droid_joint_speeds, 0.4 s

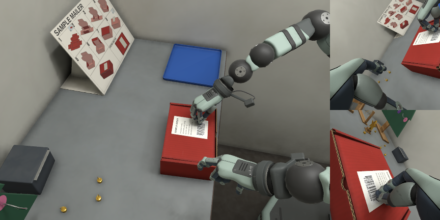R joints 120 20 60 81 34 -7 -54, 629 -33 852, 12 8 -99, 81 57 14, 0, tips 11 37 105, 18 42 105, 4 43 106, -10 42 103. L joints 106 54 111 101 75 9 -63, 563 217 952, 24 -9 -97, -91 33 -26, 81, tips 12 11 103, 20 -85 105, 6 -90 105, -9 -34 55. Torso joints 532. Base. Camera 634 539 1504, 13 -67 -73, -98 -21 2

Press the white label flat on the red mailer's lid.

[-0.01, -0.03, 0.00, -0.04, -0.01, -0.01, 0.00, 1.00, 0.000, 0.000, 0.000, 0.000, 0.000, 0.000, 0.000, 0.000, 0.000, 0.000, 0.000, 0.000, 0.00, 0.00, 0.00, 0.00, 0.00, 0.00, 0.00, 0.00, 0.000, 0.000, 0.000, 0.000, 0.000, 0.000, 0.000, 0.000, 0.000, 0.000, 0.000, 0.000, 0.000, 0.000, 0.000, 0.000]
